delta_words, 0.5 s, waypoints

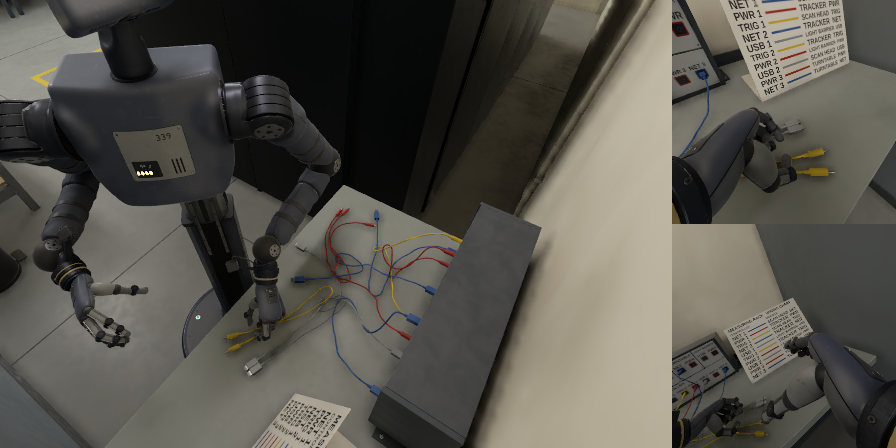R -412 737 353, 89 46 -3, 7 -20 -98, 96, tips 15 -12 123, 21 106 124, 4 106 125, -13 107 122, -28 104 102. L -191 930 395, -44 84 -32, -58 0 82, 11, tips 17 -28 106, 17 -65 108, 7 -43 74, -10 -40 66, -22 -39 60. Base. Camera 979, 2 77 64, 100 -3 0

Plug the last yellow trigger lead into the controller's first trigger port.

R right 0t500500500i500500500m500500500r500500500l500500500 L left 17 down 7 near 11 cw 5 open 1t500500500i500500500m500500500r500500500l500500500 B500500500
